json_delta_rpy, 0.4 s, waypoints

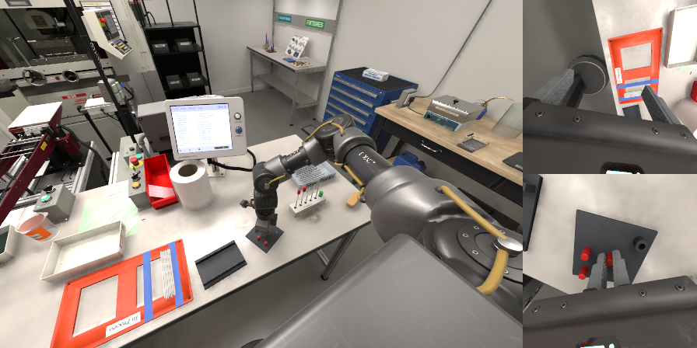R 463 -262 24, 0 0 -100, 73 -69 0, 11. L 421 402 348, 1 -1 -100, 87 -50 1, 110. Base. Camera 121 -42 722, 62 -37 -69, -51 -86 0

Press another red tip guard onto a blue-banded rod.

{"right": {"position": {"x": 2.4, "y": -7.8, "z": 46.4}, "grip": 0.00}, "left": {"position": {"x": 0.0, "y": -0.1, "z": 0.1}}, "base": {"forward": -0.1, "left": -0.1, "turn_left": 0.0}}
